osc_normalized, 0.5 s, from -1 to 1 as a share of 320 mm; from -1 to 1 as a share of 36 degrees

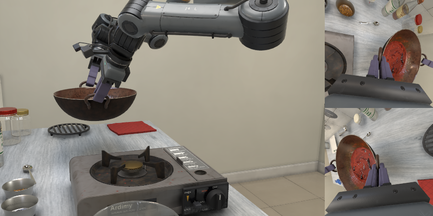R 464 -189 243, 33 45 -83, 5 -89 -46, 9. L 476 114 244, 34 -47 -82, -10 -88 46, 10. Base. Camera 607 1061 403, -32 -93 -20, -95 32 1

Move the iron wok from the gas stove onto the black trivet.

[0.000, 0.000, 0.000, 0.000, 0.000, 0.000, 1.00, 0.000, 0.000, 0.000, 0.000, 0.000, 0.000, 1.00, 0.053, -0.406, 0.000]
